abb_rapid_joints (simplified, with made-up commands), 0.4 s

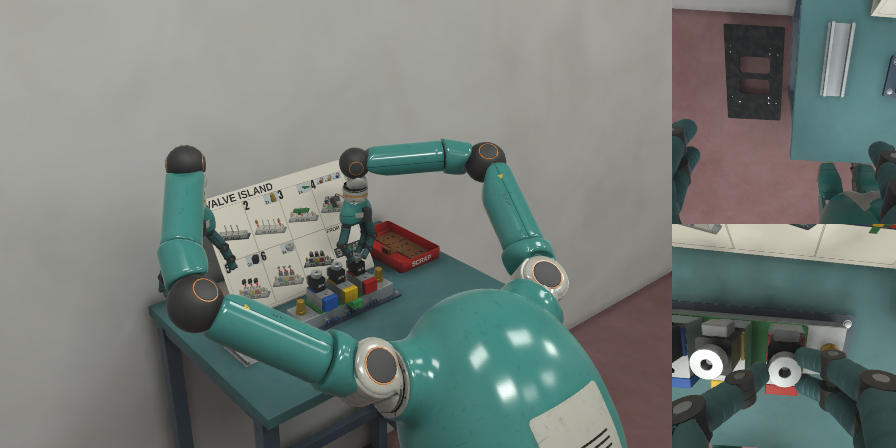R joints 154 57 -102 88 123 -88 140, 530 -99 130, 0 0 -100, 13 -99 0, 17, tips 0 -19 146, 12 16 146, -12 16 146. L joints 169 86 -104 84 -61 115 -57, 470 346 261, 0 0 -100, 0 -100 0, 126, tips 0 75 145, 12 -74 147, -12 -74 147. Torso joints 322. Base. Camera -750 920 1007, 72 -54 -44, -61 -79 -3
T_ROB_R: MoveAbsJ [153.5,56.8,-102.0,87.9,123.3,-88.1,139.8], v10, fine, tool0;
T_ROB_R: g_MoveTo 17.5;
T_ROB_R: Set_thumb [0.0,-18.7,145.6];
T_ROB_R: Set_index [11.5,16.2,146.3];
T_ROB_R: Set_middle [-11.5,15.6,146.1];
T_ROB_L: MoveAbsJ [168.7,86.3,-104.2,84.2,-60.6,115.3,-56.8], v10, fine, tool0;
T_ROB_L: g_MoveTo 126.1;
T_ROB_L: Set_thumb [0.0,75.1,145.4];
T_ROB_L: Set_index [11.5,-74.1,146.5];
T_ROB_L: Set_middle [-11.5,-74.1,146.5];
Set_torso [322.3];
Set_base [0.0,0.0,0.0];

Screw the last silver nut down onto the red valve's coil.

T_ROB_R: MoveAbsJ [149.7,57.2,-96.0,87.7,120.2,-91.2,100.8], v60, fine, tool0;
T_ROB_R: g_MoveTo 25.9;
T_ROB_R: Set_thumb [0.0,-22.7,145.0];
T_ROB_R: Set_index [11.5,20.8,146.5];
T_ROB_R: Set_middle [-11.5,20.0,146.3];
Set_base [0.1,0.0,0.0];
